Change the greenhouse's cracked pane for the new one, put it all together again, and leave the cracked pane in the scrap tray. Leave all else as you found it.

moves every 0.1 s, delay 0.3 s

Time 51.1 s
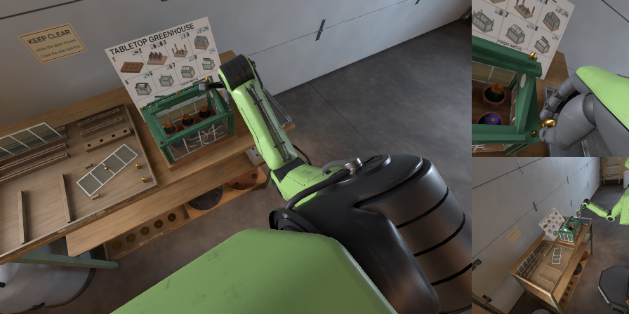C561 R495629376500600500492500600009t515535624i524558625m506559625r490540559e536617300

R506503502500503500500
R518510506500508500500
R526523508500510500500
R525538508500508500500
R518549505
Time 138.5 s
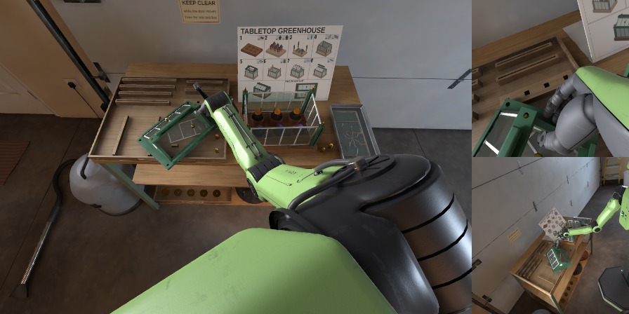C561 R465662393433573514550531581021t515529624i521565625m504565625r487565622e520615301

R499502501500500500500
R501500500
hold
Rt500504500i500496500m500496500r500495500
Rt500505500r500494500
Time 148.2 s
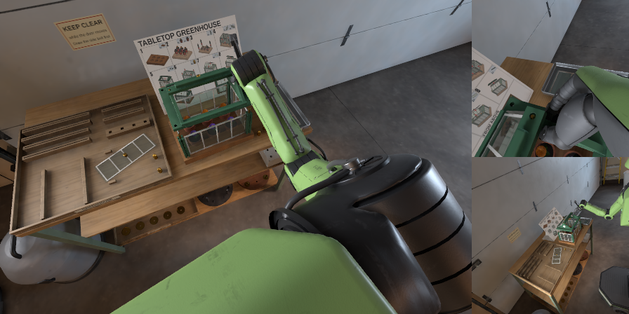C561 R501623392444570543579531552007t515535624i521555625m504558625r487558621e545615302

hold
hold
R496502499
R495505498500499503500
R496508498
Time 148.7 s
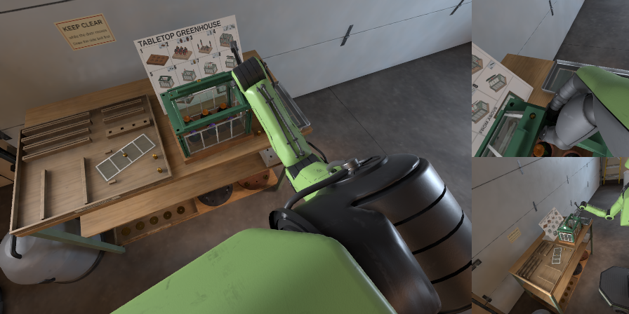C561 R501626392443571542579531554007t515535624i521555625m504558625r487558621e546616301

R497510499
R498511499499500502500
R498511499
R497511499
R497511499499500502500
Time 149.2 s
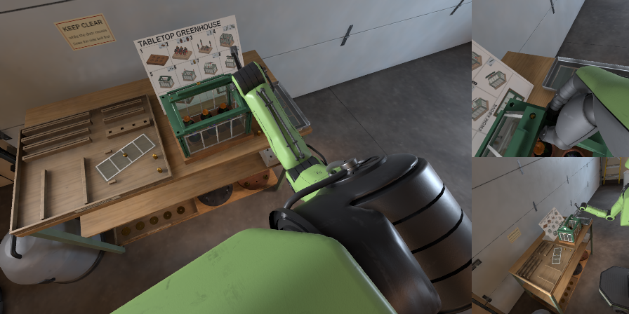C561 R500630392442570542578532554007t515535624i521555625m504558625r487558621e546617299

hold
R498502498500500502500
R498501498
hold
R497501499500500500500t503522492i499490496m500493497r500497499
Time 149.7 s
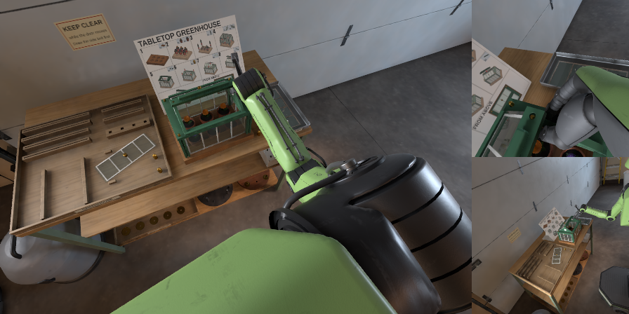C561 R500634392441569542578533554007t515535624i521555625m505558625r487558621e546618298

Rt501508498i500497499m500498499r500499500
R496501499500500501500t500499500i500501500m500501500r500501500
Rt500498500i500502500m500502500r500503500
Rt500497500i500503500m500504500r500504500
R498501500t500497500i500504500m500505500r500504500
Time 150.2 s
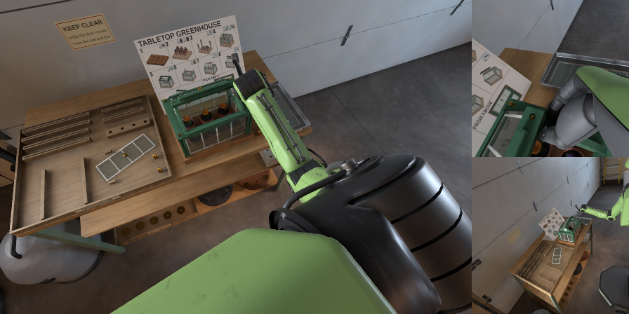C561 R500634392441569542578533554009t515533625i521556625m504558625r487558621e546618298

Rt500496499i500507500m500505500r500504500
Ri500508500
Rt500499500i500505500
Ri500501500r501501501
R501498498
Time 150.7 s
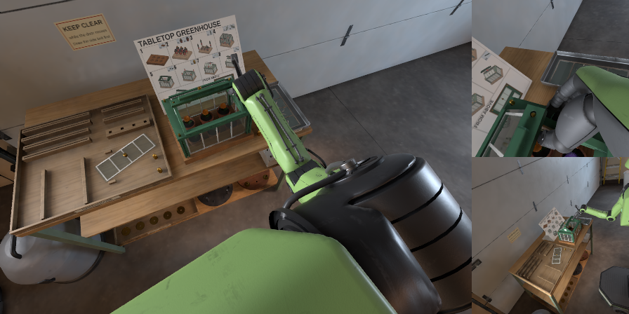C561 R500634392441569542577534554020t515529624i521564625m504564625r487564621e546618298

R504491492500500499500
R507483485501501499500
R508481482501501499500
R507483484501501499500
R504490491
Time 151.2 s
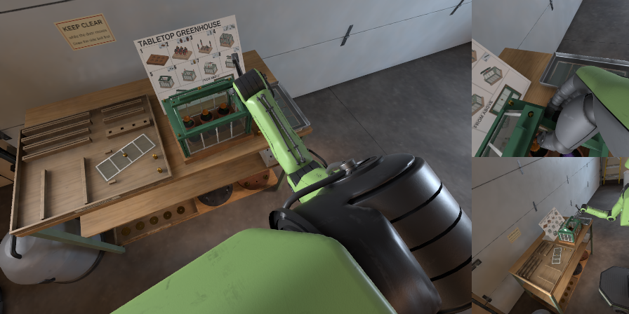C561 R501631388442569543578533553021t515528625i521565625m504565625r488565622e548618297

hold
R499500500
hold
hold
hold
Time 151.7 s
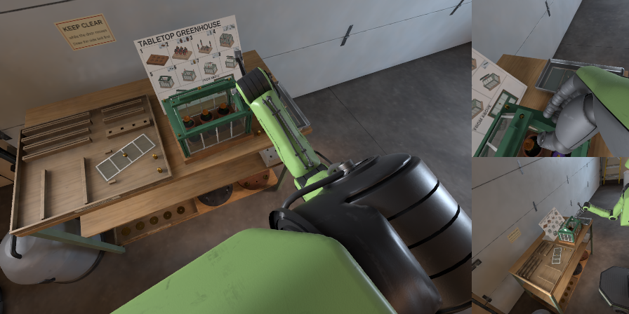C561 R503626384443569544579531553021t515528625i521565625m504565625r488565622e551618296

R500500500
R502500501500500499500
R503500501
R502500501
hold
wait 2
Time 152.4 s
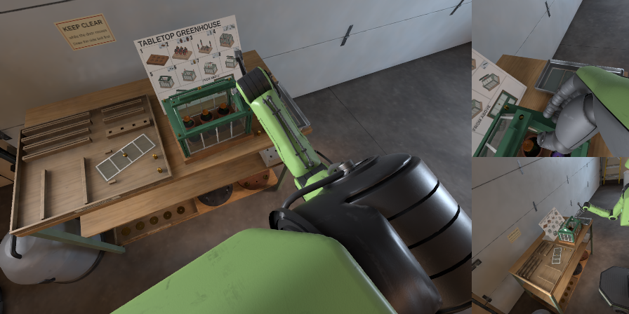C561 R504626384443570544579531553021t515528625i521565625m504565625r488565622e551618296

Rt500497500i501504501m500501500
Rt500487502i501517503m500510502r500492495
Rt500472501i502527502m500525502r501479479
Rt500465498i502534498m502533501r502474458
Rt500472496i502524496m502531498r503485455
Rt500484497i501514497r501496470
Rr500502486
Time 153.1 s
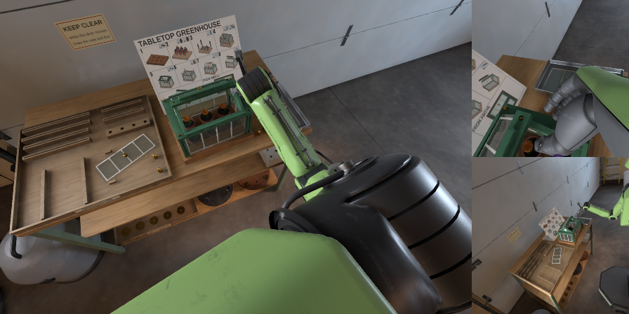C561 R504626385444570544579531553059t515510627i522586628m504582628r488549608e551618296

Rr500501494
hold
R500497500500501500500t500506501i500491501m500494500
R500488500t500512501i500485501m500488500
R500483500500502500500t500513501i500486500m500488500
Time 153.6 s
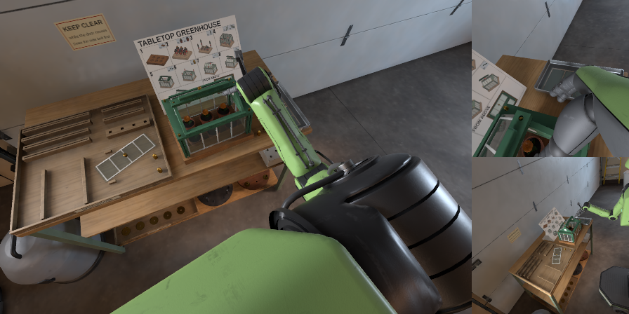C561 R504626385444570544579531553096t515488623i524606624m506606625r490540567e551618296

R500488500t500513500i500489500m500488500
Rt500513500i500488500m500488500
Rt500513500i500487500m500488500
Rt500513500i500488500m500488500
Rt500511500i500488500m500488500
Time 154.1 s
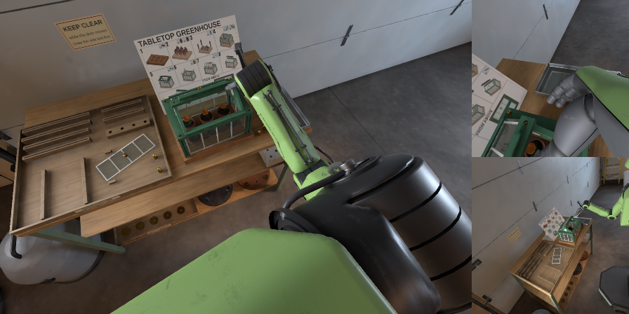C561 R504621385444570545580531551071t515504624i523588625m506591625r490540566e550617299

Rt500510500i500488500m500488500
Rt500509500i500495500m500488500 B500500494
Rt500509500i500495500m500495500 B500500480
Rt500503500m500495500 B500500465
Rt500503500 B500500461
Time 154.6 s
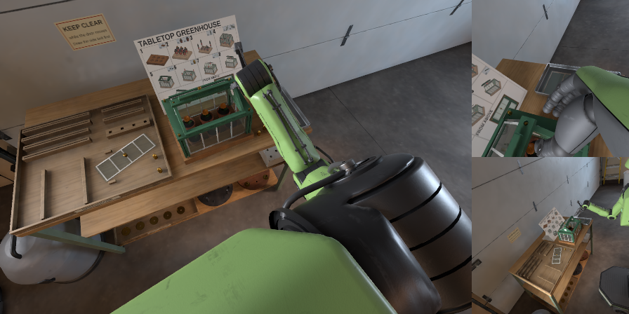C561 R504621385444570545580531551033t515521624i523568625m506572625r490540566e551617298

Rt501503499i500498499m500496499 B500500471
Rt500501500i501500500m500499500
Rt500504499i500498499m500498499r500500499
Rt501509498i499495499m500496499r500500497
Rt500500501i500501500m500501500r499500500
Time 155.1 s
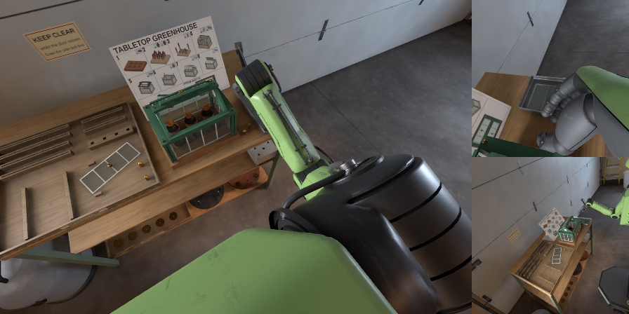C561 R504621385444570545580531551020t515529624i523564625m506564625r490540566e550617299

Rt500497501m500502501r500500501
hold
hold
hold
R501500501500496496500
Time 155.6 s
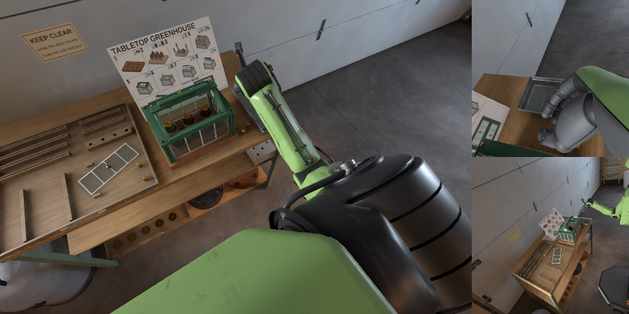C561 R504621385444570545580531551019t515530624i524564625m506564625r490540566e550617299

R502501502499492492500
R503503503499490489500
R503506503499488488500
R503508503499488487500
R504509503498487487500
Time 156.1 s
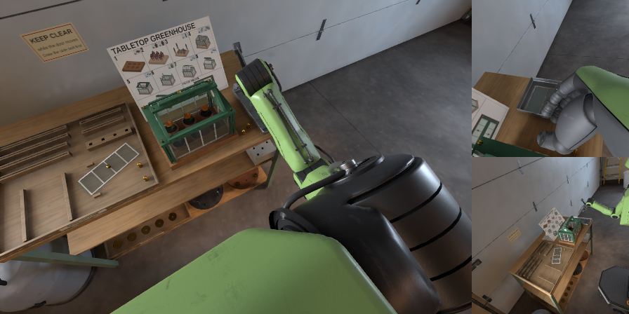C561 R505622385447574541578525557021t515529624i524565625m506565625r490540566e550616300

R504509503498487487500
R503509503498487488500
R503510503498488488500
R503510503498487488500
R503510503498487488500
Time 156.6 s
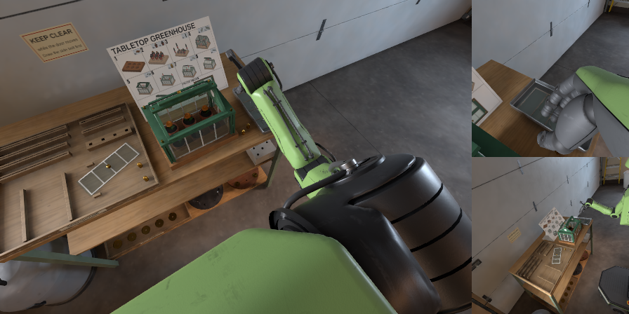C561 R507626386458587527567509574021t515529624i524565625m506565625r490540566e551615301

R503510503498487488500
R503511503497487488500
R502512503497487488500
R502514503497487489500
R503517503498487489500
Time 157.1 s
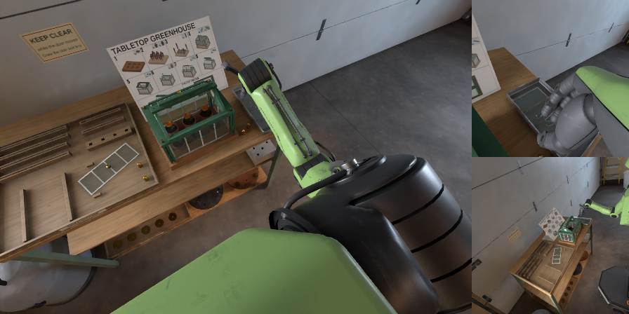C561 R509632388474595516548499587021t515529624i524565625m506565625r490540566e550615302

R503521502498486489500
R503527502497486489500
R503535502497486490500
R502542503497487492500
R502549502498490495500
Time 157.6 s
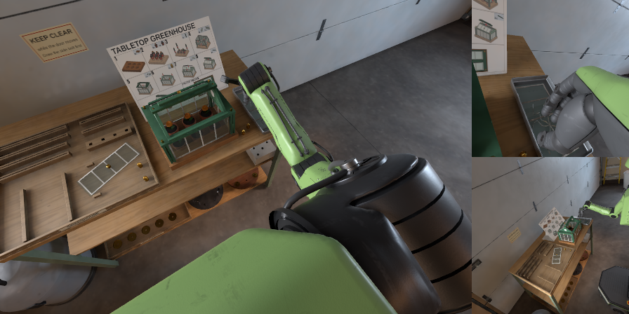C561 R512642389491599506524496597021t515529624i524565625m506565625r490540566e548616301

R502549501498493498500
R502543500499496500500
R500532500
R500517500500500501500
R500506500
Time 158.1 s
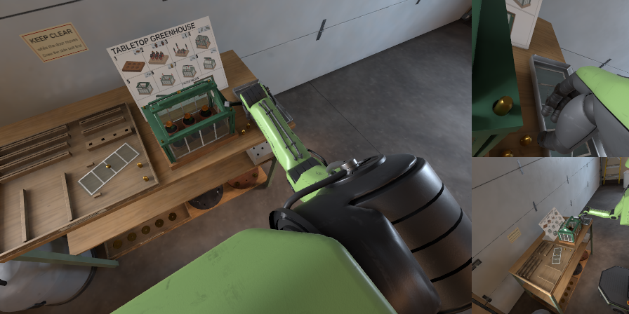C561 R513666390501600500505500600021t515529624i524565625m506565625r490540566e545618299

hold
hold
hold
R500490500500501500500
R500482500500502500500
